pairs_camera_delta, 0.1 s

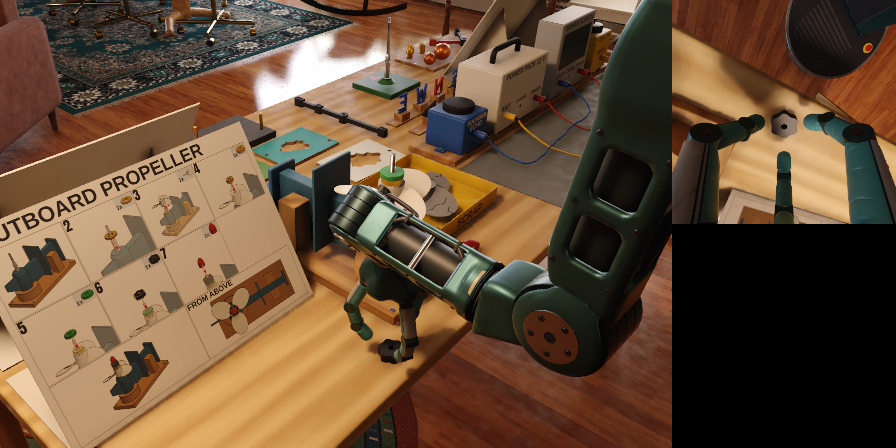R 80 159 913, 0 84 55, -69 39 -60, 53, tips 0 -35 152, 30 18 152, -31 18 152. Base. Camera 674, 0 -83 -55

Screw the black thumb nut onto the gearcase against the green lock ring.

position x=+0 y=+11 z=+7 grip=-1 thumb thumb_x=+0 thumb_y=+1 thumb_z=+0 index index_x=-1 index_y=-1 index_z=+0 middle middle_x=+1 middle_y=+0 middle_z=+0 | base forward=+0 left=+0 turn_left=+0.0
